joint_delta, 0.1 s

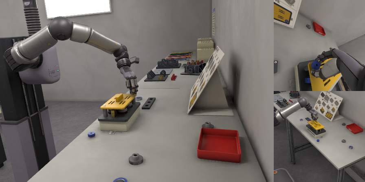R joints 117 12 53 89 -93 -82 125, 546 -43 117, 0 0 -100, 59 -81 0, 25, tips 13 20 104, 20 58 105, 5 57 105, -8 34 55. Torso joints 780. Base. Camera 845 -1004 380, -27 93 -25, 96 26 -8

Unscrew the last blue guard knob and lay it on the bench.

R500500500500500500500483t500503500i500497500m500497500r500500499 B500500500
